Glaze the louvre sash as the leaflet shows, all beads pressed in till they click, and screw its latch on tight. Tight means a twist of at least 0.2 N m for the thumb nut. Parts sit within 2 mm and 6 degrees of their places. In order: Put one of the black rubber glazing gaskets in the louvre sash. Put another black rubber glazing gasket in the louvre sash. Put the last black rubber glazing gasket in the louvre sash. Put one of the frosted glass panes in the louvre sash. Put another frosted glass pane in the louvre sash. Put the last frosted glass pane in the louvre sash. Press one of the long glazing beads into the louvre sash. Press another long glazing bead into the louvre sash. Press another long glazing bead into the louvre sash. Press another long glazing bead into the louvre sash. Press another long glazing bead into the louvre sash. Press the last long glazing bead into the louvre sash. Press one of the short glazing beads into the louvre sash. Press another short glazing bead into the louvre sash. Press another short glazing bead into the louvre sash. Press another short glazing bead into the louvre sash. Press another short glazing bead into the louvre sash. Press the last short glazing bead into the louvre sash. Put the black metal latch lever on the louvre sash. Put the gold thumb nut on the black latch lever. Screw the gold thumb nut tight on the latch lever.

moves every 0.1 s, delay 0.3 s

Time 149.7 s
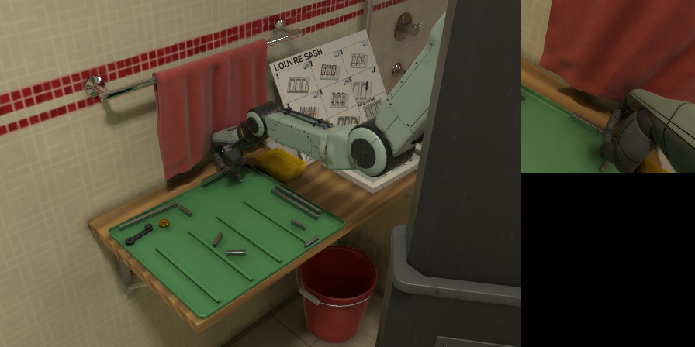C534 R477706558492599510441487580000t522546629i524567631m508552579r487550570e556632467

hold
R502500497
R508500490
R514500483
R518499480
R518499480
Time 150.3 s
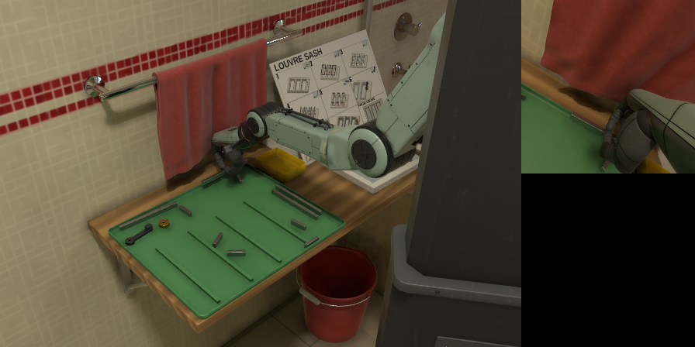C534 R478706557492599510441487580000t522546629i524567631m508554576r487551567e556633467

R515500483
R510503488
R505508493
R502511497
R501510500
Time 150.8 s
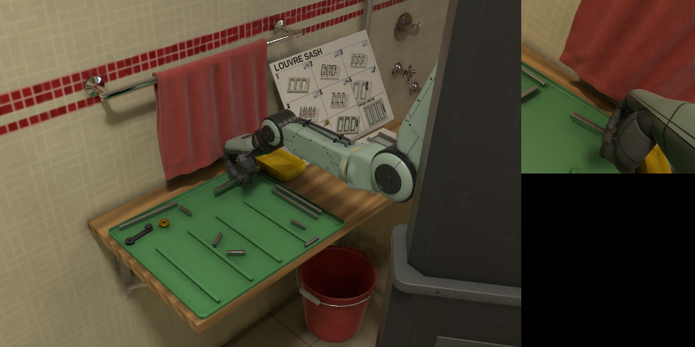C534 R486706547492599510441487580000t522546629i524567631m508554576r487551567e566639456

R500507501
hold
R500501500
hold
hold
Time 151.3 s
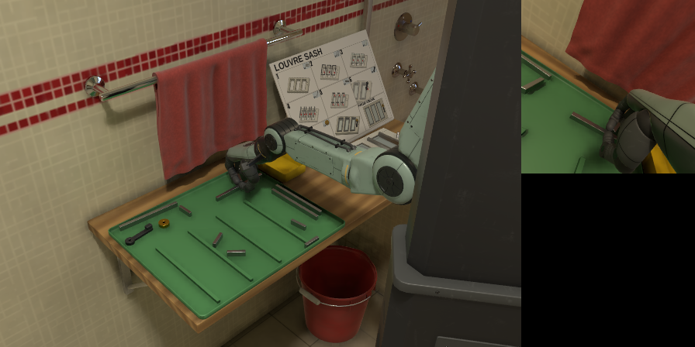C534 R487710546492599510441487580000t522546629i524567631m508554576r487551567e566639454

hold
hold
hold
hold
hold
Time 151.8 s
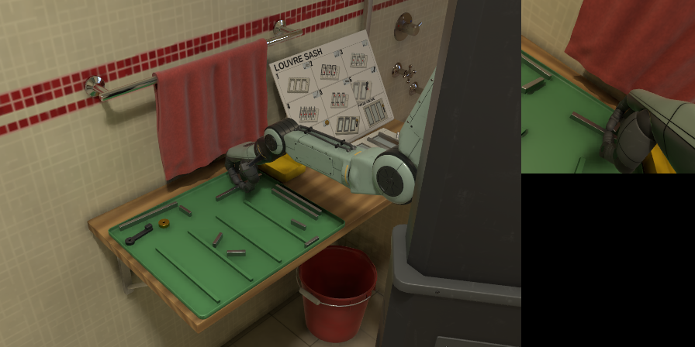C534 R487710546492599510441487580000t522546629i524567631m508554576r487551567e566639455

hold
hold
hold
hold
Rt501505498i501495498
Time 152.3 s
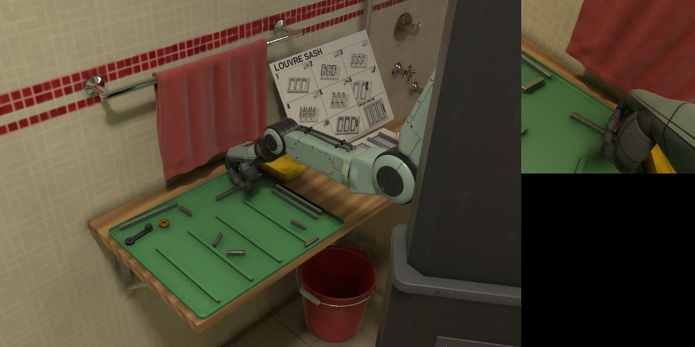C534 R487710546492599510441487580000t522546629i524567631m508554576r487551567e566639455

Rt500502499i500498499
Rt500499500i500501500
hold
Rt500498500i500501500
Rt500498500i500502500
Rt500497500i499503500m500499503r500499503
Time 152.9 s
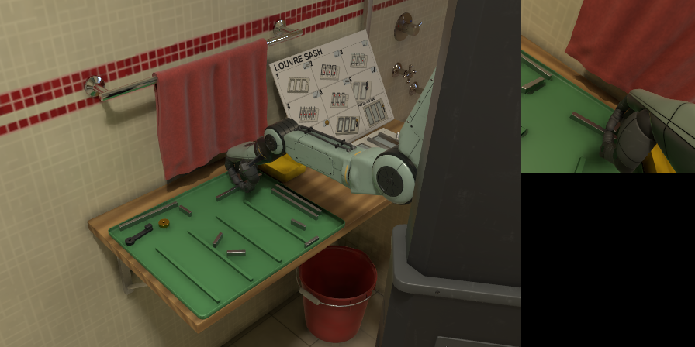C534 R487710546492599510441487580000t522546629i524568631m508554576r487551567e566639455

Rt500497500i499503500m500499508r500499506
Rm500498509r500499506
Rm499500507r500499507
R500499500i500500499m499500506r500499506
R500496500i500500499m500500503r500499505
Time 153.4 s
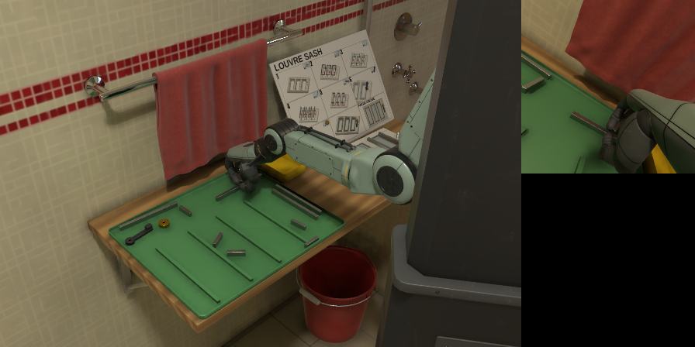C534 R487711546492599510441487580001t522542629i524571631m508553580r487550570e566639455

R500493500m500500503
R499494501
R499496501m500501501
hold
R500499500
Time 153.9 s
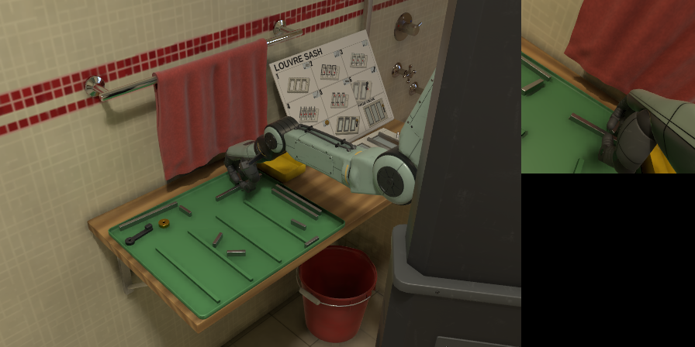C534 R487709546492599510441487580002t522541629i524572631m508552588r487549579e567639454

hold
hold
R501504499500499500500
R501507498500498500500
R501508499
R500506500
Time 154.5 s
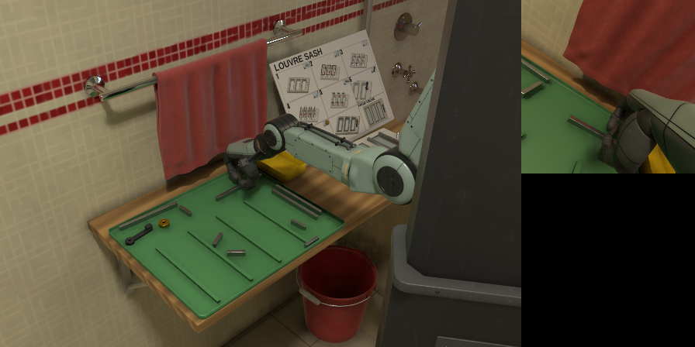C534 R487708547492599510441487580003t522541629i524572631m508552589r487549579e566639454

R500503500
hold
hold
Rt500504500i500497500
Rt500505500i500495500
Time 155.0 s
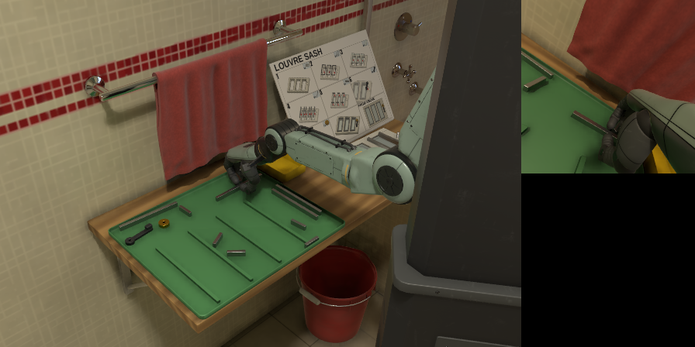C534 R487711546492599510440487579003t522541629i524572631m508552589r487549579e566639455

Rt500505500
Rt500504500i500495500
Rt500499499i500499499
Rt501501498i501497498m500500499r500500499
Rt501502498m500500496r500500496
Rt501504498
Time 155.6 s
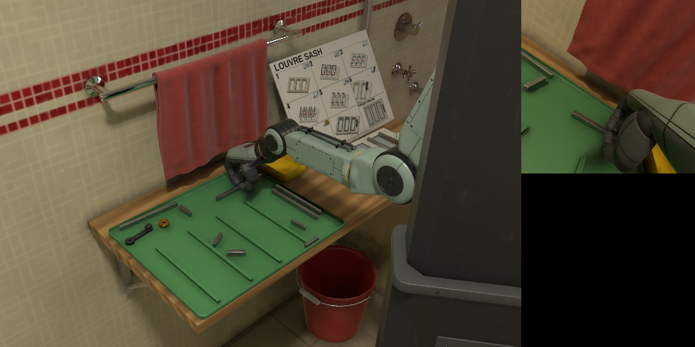C534 R487711546492599510440487579000t522546629i524568631m508552589r487549579e566639455

R500499500i500496498m500500496r500500496
R500496500t500504498m500500496r500500497
R500493500t501505498m500500496r500500497
R500491500m500500496r500501497
R501485500i501495498m500500496r500501497
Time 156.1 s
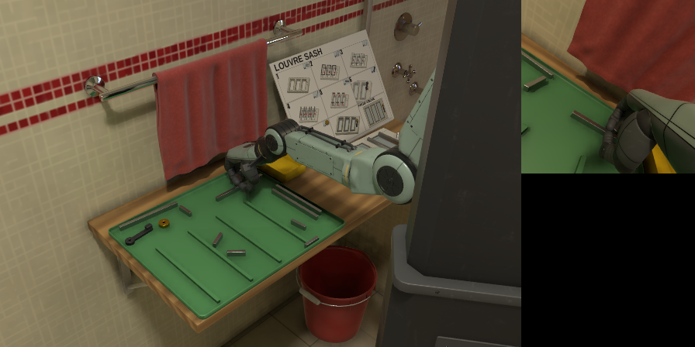C534 R487711546492599510440487579000t522545628i525567630m508553585r487549575e566639455

R501474500m500500496r500501497
R511472501500505500500
R529481504499512500500m500501498r500501498
R543491505499516499500
R548495506500518499500
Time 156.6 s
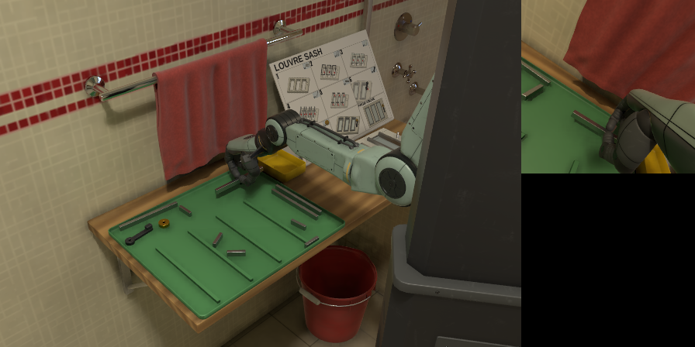C534 R487703546492599510440487579000t522545629i525567631m508553578r487550570e568639453

R548498507500519499500r500501499
R546500506500519499500
R544501507500519499500
R542501510500519499500
R540501512499519499500
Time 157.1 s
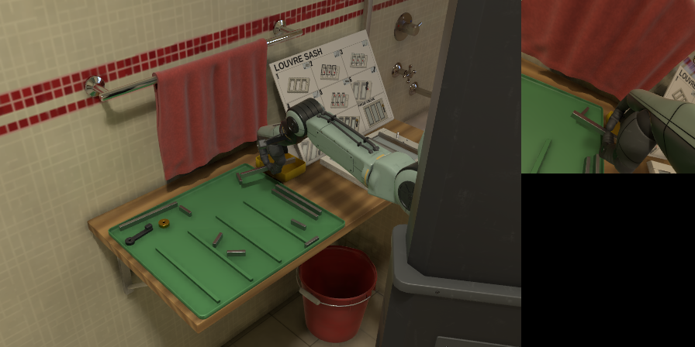C534 R509697549495599511465488593000t522545629i525567631m508554576r487551568e576642446

R539500513500519499500
R538500515500519499500
R537500517500520499500
R535500518500520499500
R535501519500519499500
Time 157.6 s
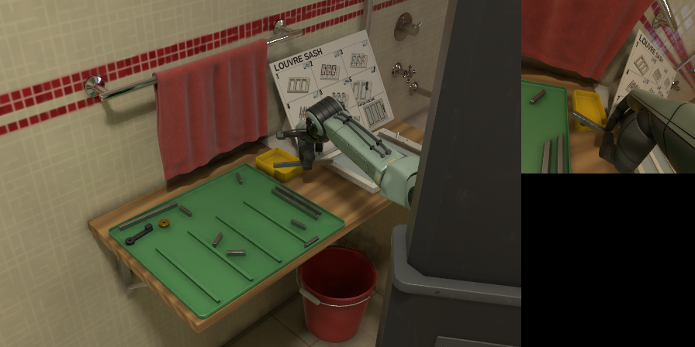C534 R532697554499599511499489599000t522545629i525567631m508554576r487552567e579643443

R535502519500519499500
R534501518500519499500
R535501517500519499500
R535500518500519499500
R536500518499519500500
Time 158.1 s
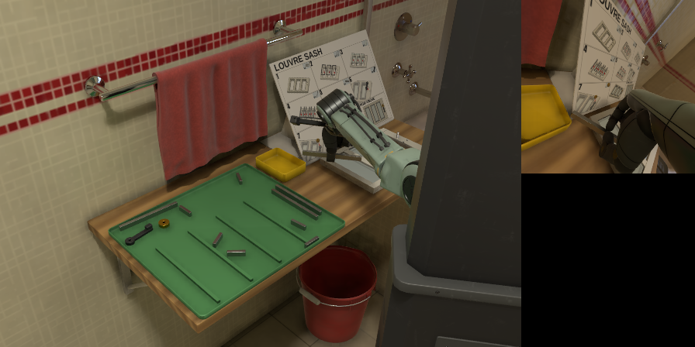C534 R551697563503599511535489593000t522545629i525567631m508554576r487552567e578642449

R537500517499519500500
R536500516500518499500
R533499516500517499500
R527503514500515499500
R520511511500511499500
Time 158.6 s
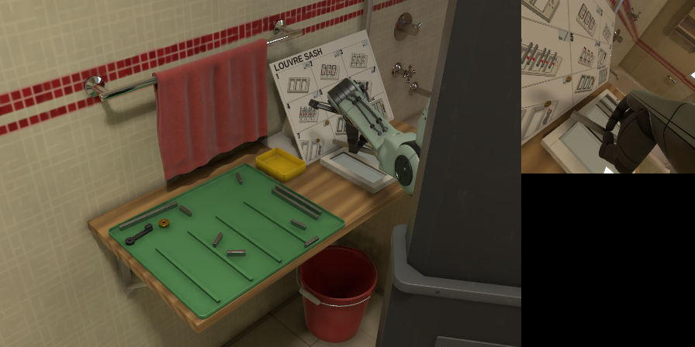C534 R571697573505600508565491575000t522545629i525567631m508554576r487552567e577639461

R512515506500506499500
R505514502
R501509500
hold
hold
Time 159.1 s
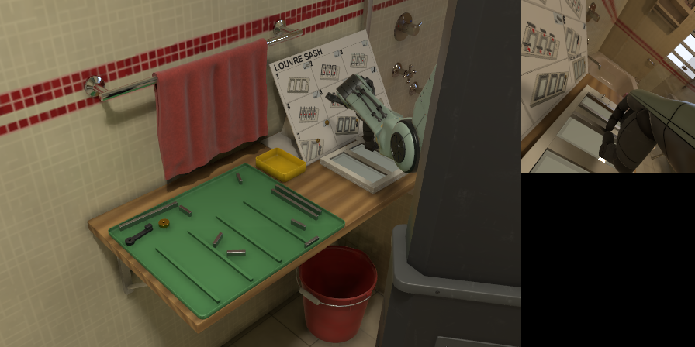C534 R584701579508600506581490558000t522545629i525567631m508554576r487552567e577635472

hold
hold
R506502505500500499500
R512503510500499498500
R509504508500499498500
R504504503
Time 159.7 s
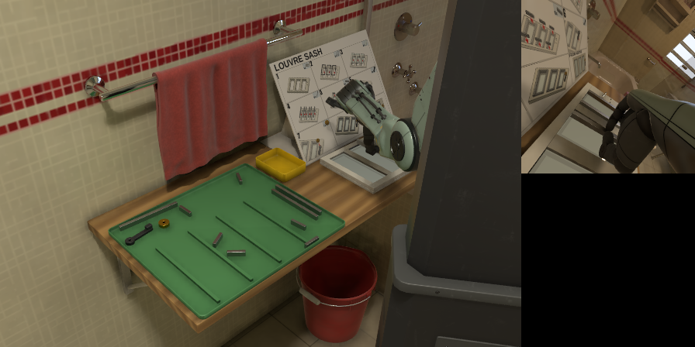C534 R584704579508599506581490558000t522545629i525567631m508554576r487552567e576634472

R501503501
R500502500501501501500
R499502500502500501500
R499502501502500501500
R500502501502500502500
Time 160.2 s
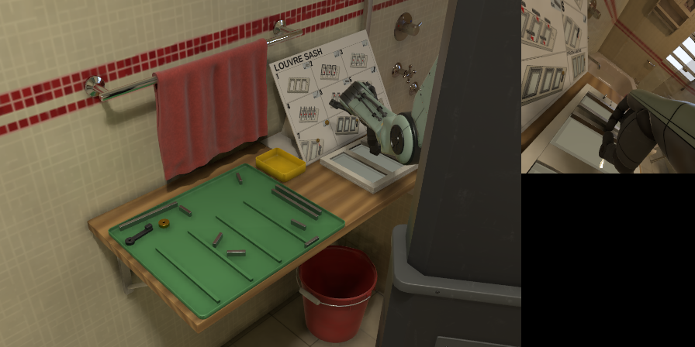C534 R588706582510599506580488558000t522545629i525567631m508554576r487552567e577633475

R501502500502500502500
R501502501502500501500
R502501501
R502500501
R501501501
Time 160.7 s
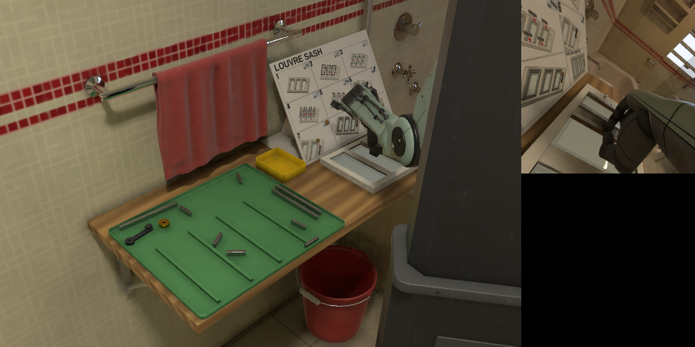C534 R588707582508599510581488557000t522545629i525567631m508554576r487552567e577634474

R501504500
R501506500
R500507500
R500508500
hold
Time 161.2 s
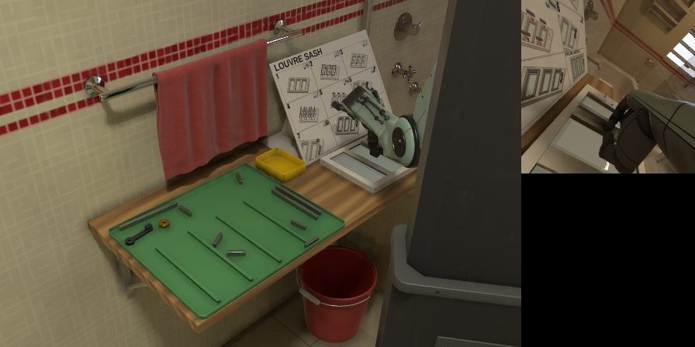C534 R588708583507599511581488557000t522545628i525567631m508554576r487552567e578634474

R500506500
R500503500
R500501499
R500500499
R500499499
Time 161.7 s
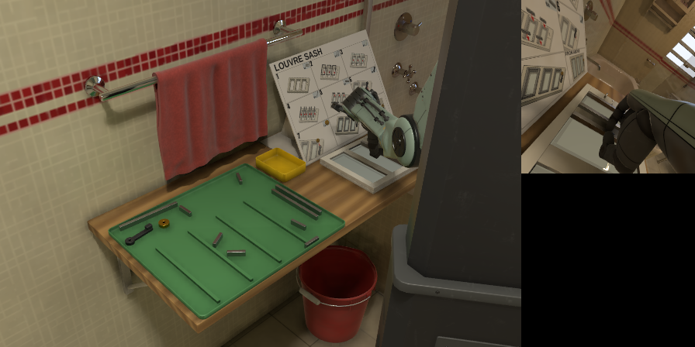C534 R588708583508599511581487557000t522545628i525567630m508554576r487552567e578634474

R500497500
R500495500i501494497m500500499
R500490500
R500487500
R500491500t500505498
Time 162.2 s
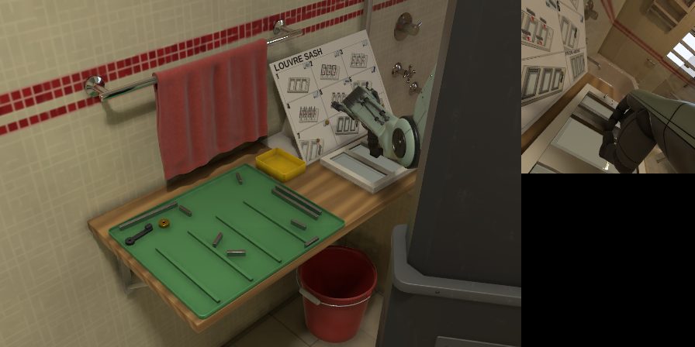C534 R588708582507599511581488557000t522545629i525567631m508554576r487552567e578634474

hold
hold
hold
hold
R496487497500499500500m500500501r500500501
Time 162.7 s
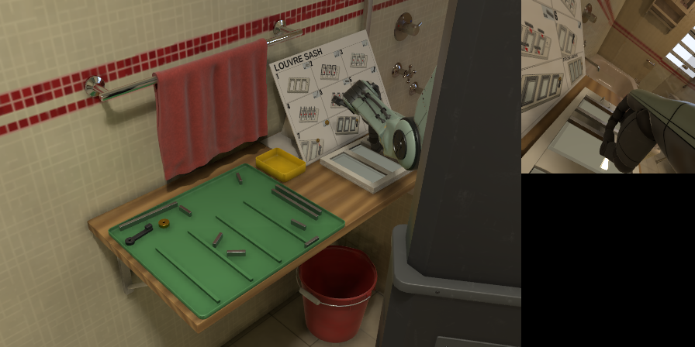C534 R588704582507599511581488557000t523548627i525563629m508554575r487552567e578634473

R490476494500497500500t500499500i500501500m500499506r500498505
R475483487499492500500t500497501i499504501m500498509r500497509
R461495480499488500500t500496501i499505501m500499507r500500508
R453500477499486501500m500500504r500499507
R452500476499486501500m500500503
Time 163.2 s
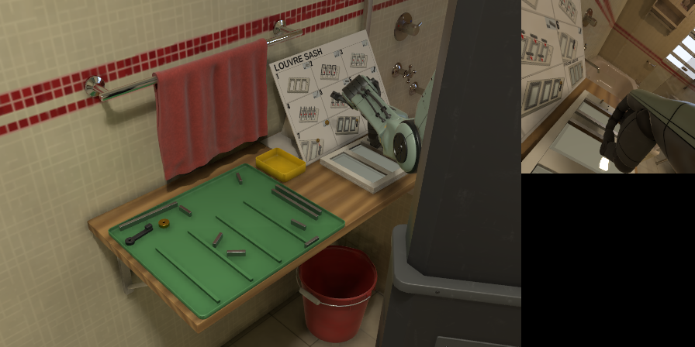C534 R586698581507599511580488559000t523548628i525564629m508553578r487551569e578635470

R453500475499486500500m500500503
R453502474499486501500m500500503
R452502475499486501500m500500503
R451502476498485501500m500501502
R451502477498485501500
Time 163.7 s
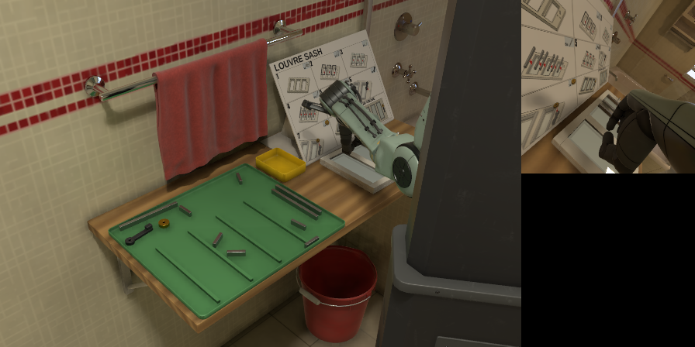C534 R562697569505599511563489577000t522544628i524569630m508552586r487548580e575640457

R451502478499486501500
R451501478499486501500
R451500478499486500500
R451499479498486500500
R451499480498486501500
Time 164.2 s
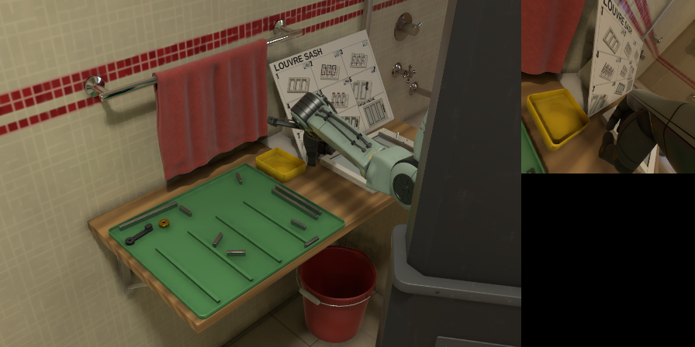C534 R535698556501599510540490591000t522544629i524569630m508553589r487548580e573641450

R450499480499486501500
R449499480499486501500
R450499480499486501500
R450500480499486500500
R450500480499486500500
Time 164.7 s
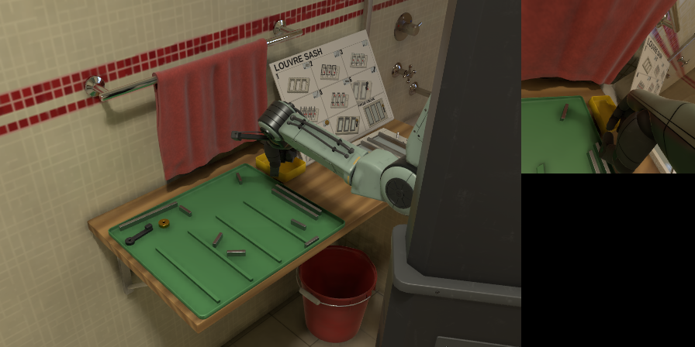C534 R508697545500600508515492599000t522544629i524569630m508553589r487548580e568641449

R450500481498486500500
R450500482498486500500
R451499482499487501500
R451499480499487501500
R451499480499486500500
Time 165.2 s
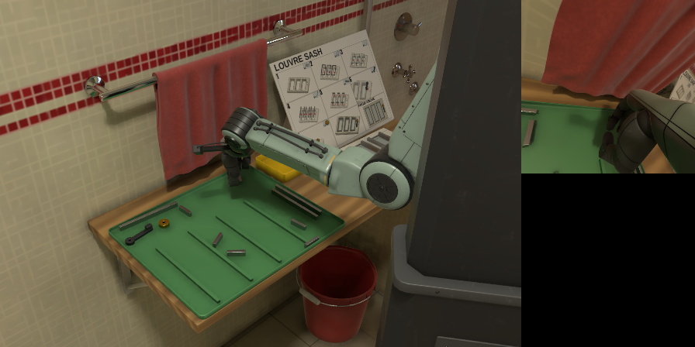C534 R480697534499600506488494599000t522544629i524569630m508553589r487548580e558638451

R451499480499486500500
R452500481499486501500
R454501482499487501500
R458503484499488500500
R470511488500492500500
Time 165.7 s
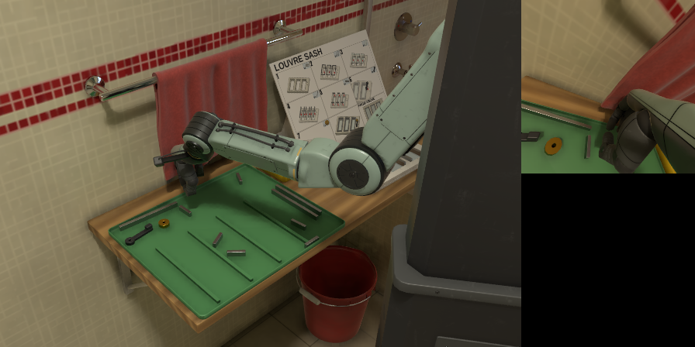C534 R453697523498600504463495593000t522544629i524569630m508553589r487548580e544632454

R483519493500495501500
R493519496
R499513499
hold
R501502501
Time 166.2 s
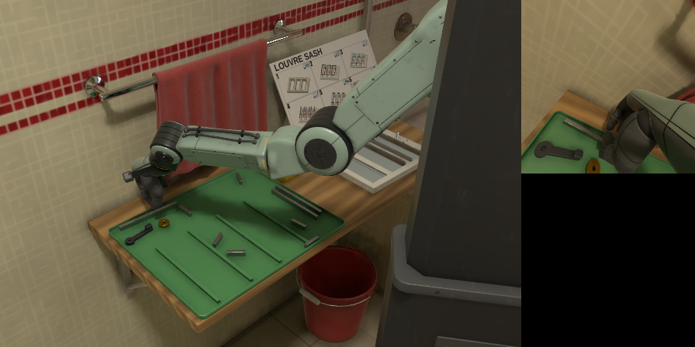C534 R434702515498600503446496584000t522544629i524569630m508553589r487548580e530623456

hold
hold
hold
hold
hold
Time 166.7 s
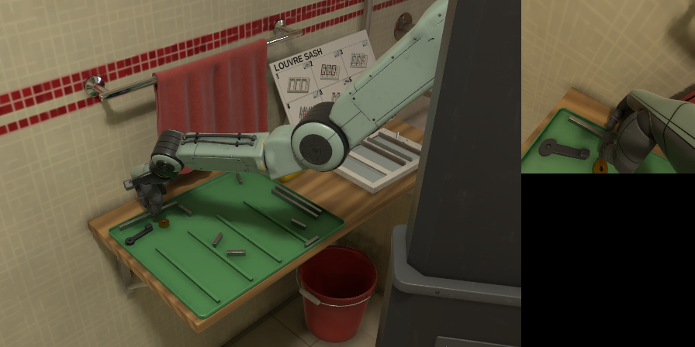C534 R433706515497600503446496584000t522544629i524569630m508553589r487548580e529622457

hold
hold
hold
hold
R499506500
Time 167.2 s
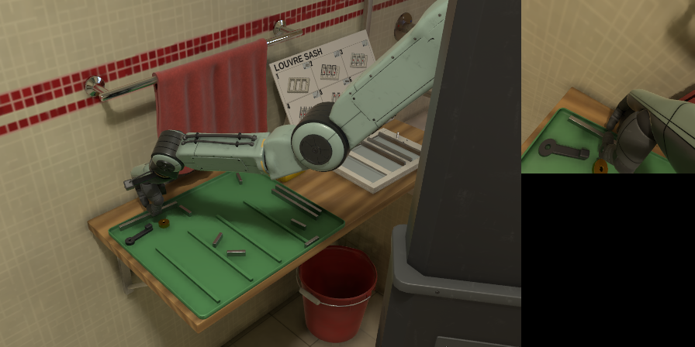C534 R433706515497600503446496584000t522544629i524569630m508553589r487548580e529622457

R498511501500499499500
R499511501
R499508501
hold
R500500500
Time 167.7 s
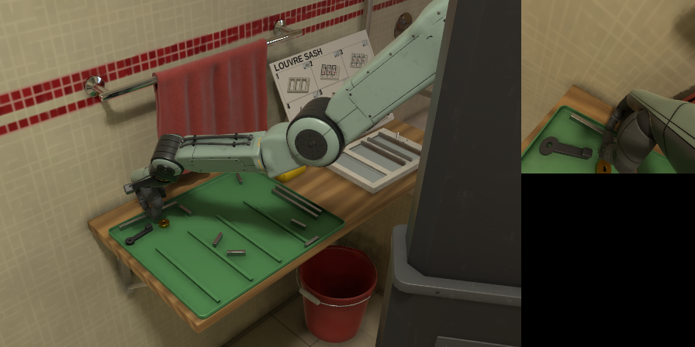C534 R433709516498600503445496584000t522544629i524569630m508553589r487548580e527620458

hold
hold
Rt500501500i500499500
Rt500505500i501496500
hold
Rt500499500i500500501
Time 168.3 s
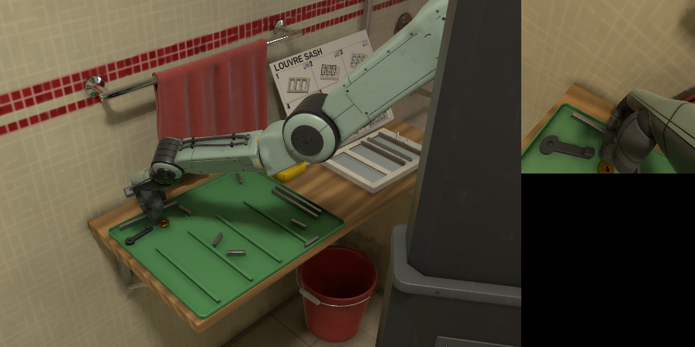C534 R433710516498600503445496584000t522544629i524569630m508553589r487548580e525619459

Rt500502498i500498498m500500499r500500499
Rt500504497i500496497m500500496r500500497
R501500501r500500496
R508499504500499500500t501505498i501495498m500500496r500500496
R515498507500497500500m500500496r500500497
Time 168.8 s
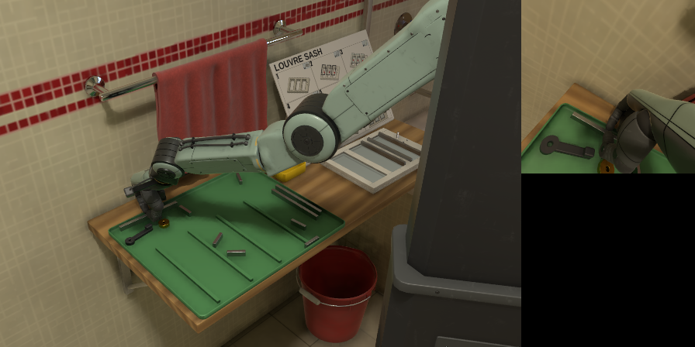C534 R433710516498600503445496584000t522546629i525568631m508553589r487548579e525619459

R519498508500496501500m500500496r500500497
R520499509500496501500t501505497m500500496r500500497
R516501507500497500500t501506497m500500496r500501497
R510501505m500500496r500501497
R505501502500499500500
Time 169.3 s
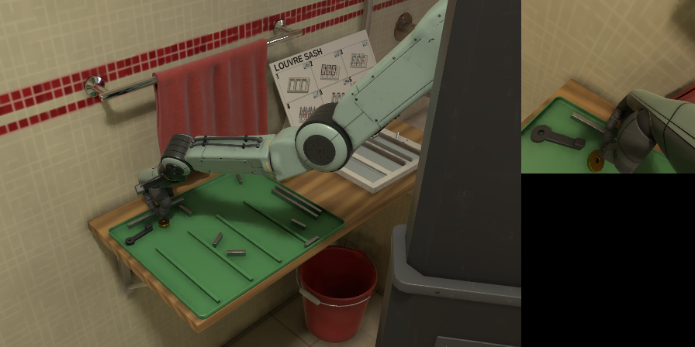C534 R438710518498600503442496582000t522546629i525567631m508553582r487548574e532624458

Rm500501498r500501497
hold
hold
Rm500500499r500502499
hold
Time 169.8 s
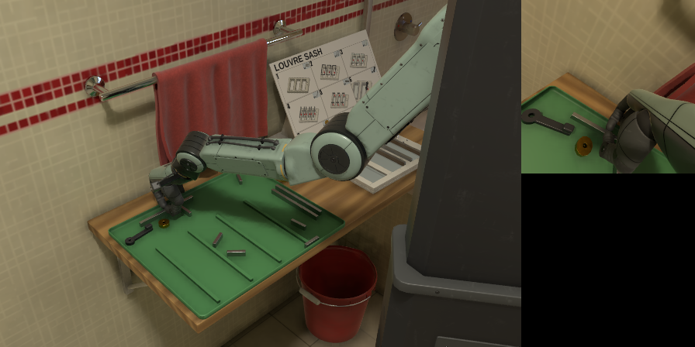C534 R443710520497600503440496580000t522546629i525567631m508553577r487550569e538628458

Rt501505497m500500501r500500501
Rt500501499i500499499m500499506r500498505
Rt500497499i499503499m500499510r500498506
Rt500495500i499505500m499501509r500497509
Rm500500503r500498508
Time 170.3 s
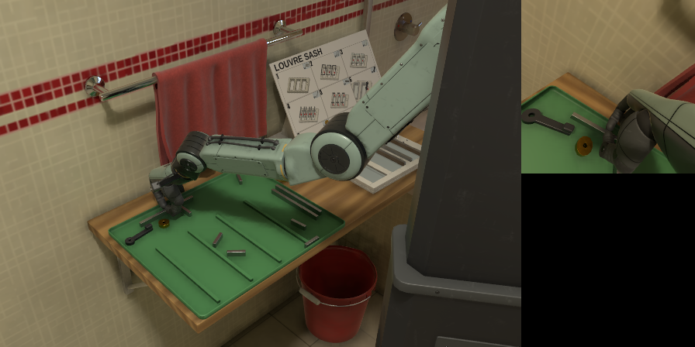C534 R443710520497600503440496580000t522546629i525567631m508554576r487552567e538628458

Rm500500503
R501497500501500501500
R501493499503500502500
R502493498504501503500m500500502
R502495498505501504500
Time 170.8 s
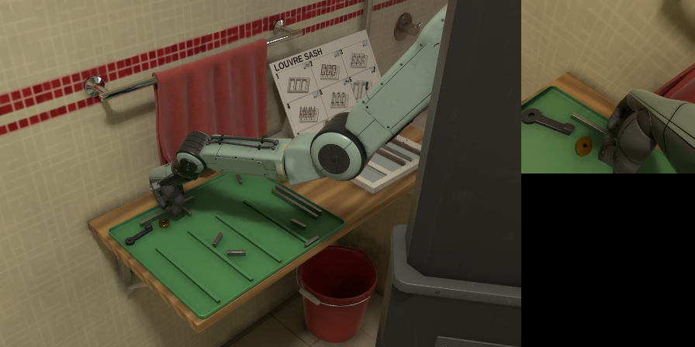C534 R443710520497600503440496580003t522541629i524572631m508553586r487548579e538627458

hold
hold
hold
hold
hold
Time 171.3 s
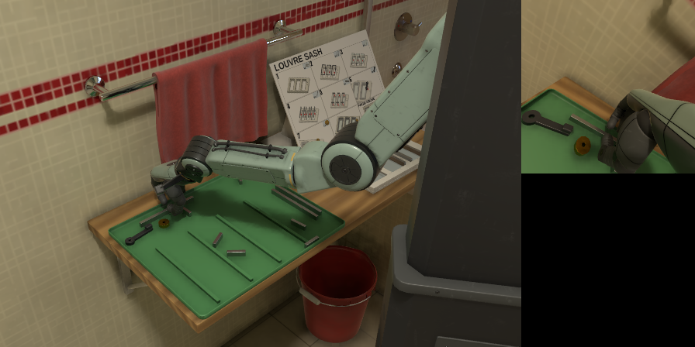C534 R444707520492599509441488580003t522540629i524572631m508553589r487548580e542631454

hold
hold
hold
hold
hold
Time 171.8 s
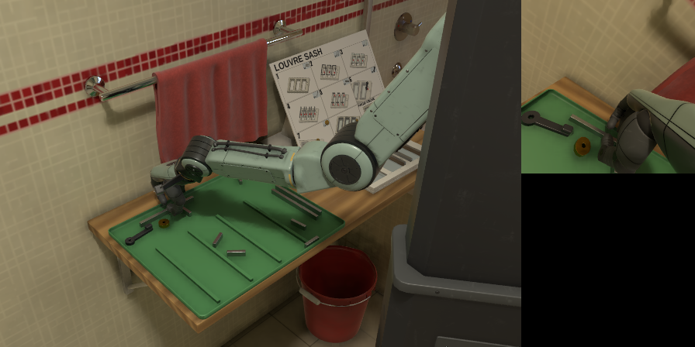C534 R443708520492599509441488580003t522540629i524572631m508553589r487548580e542631454

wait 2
R500504501501499501500
R500507502
R500508501
R499506500
hold
